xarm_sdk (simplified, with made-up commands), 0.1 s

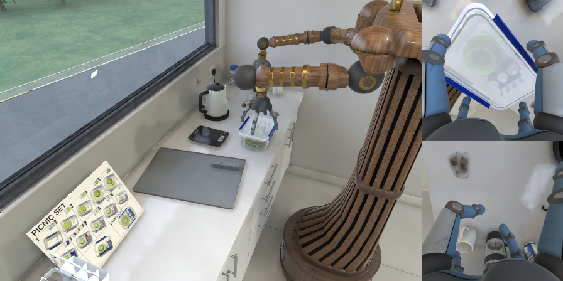R 695 -539 168, -1 2 -100, 85 -53 -2, 53, tips 0 -37 179, 146 0 158, 0 36 179, -146 0 157. L 559 -91 122, 0 0 -100, 100 -1 0, 191, tips 0 106 180, 119 0 175, 0 -105 181, -124 0 174. Base. Camera 151 1445 1102, 35 -74 -57, -91 -42 -2
right.set_servo_cartesian([695.0, -538.8, 168.1, -178.9, -0.5, 57.9])
right.set_gripper_position(231)
right.move_thumb(0.0, -36.8, 178.8)
right.move_index(145.6, 0.1, 157.8)
right.move_middle(0.4, 36.0, 179.1)
right.move_ring(-146.0, 0.0, 157.4)
left.set_servo_cartesian([558.8, -91.1, 122.5, -179.9, 0.0, 89.3])
left.set_gripper_position(831)
left.move_thumb(0.0, 105.8, 180.4)
left.move_index(119.5, -0.1, 174.7)
left.move_middle(0.2, -104.8, 181.0)
left.move_ring(-123.7, 0.1, 174.0)
base.move(0.0, 0.0, 0.0)

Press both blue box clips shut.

right.set_servo_cartesian([694.9, -538.7, 168.1, -178.9, -0.5, 57.9])
right.set_gripper_position(232)
right.move_thumb(0.0, -37.1, 178.8)
right.move_index(146.3, 0.1, 157.9)
right.move_middle(0.4, 36.4, 179.3)
right.move_ring(-146.3, -0.1, 157.1)
left.set_servo_cartesian([558.4, -90.6, 146.6, -180.3, 0.0, 89.2])
left.set_gripper_position(847)
left.move_thumb(0.0, 107.8, 179.4)
left.move_index(131.5, 0.0, 167.7)
left.move_middle(0.2, -107.8, 180.0)
left.move_ring(-135.7, 0.1, 166.0)
base.move(0.1, -0.1, 0.0)
